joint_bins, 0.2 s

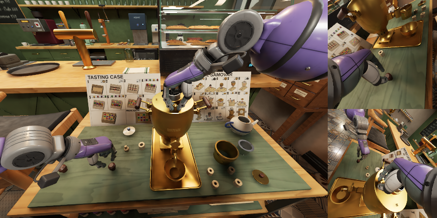R joints 141 54 -91 115 105 -61 0, 473 -89 274, 3 -1 -100, 46 89 1, 6, tips 16 36 123, 24 58 124, 6 57 124, -10 43 56. L joints 114 72 -97 129 71 -44 11, 430 167 76, 0 0 -100, -64 77 0, 8, tips 15 -31 124, 16 -63 126, 7 -44 74, -10 -41 66. Torso joints 345. Base. Head -8 37. Camera 194 -12 479, 79 -11 -60, -14 -99 0

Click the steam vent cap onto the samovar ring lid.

129 128 129 127 129 127 128 0 128 128 128 128 128 128 128 128 128 128 128 128 128 128 128 128 128 128 128 20 128 128 128 128 128 128 128 128 128 128 128 128 128 128 128 128 128 128
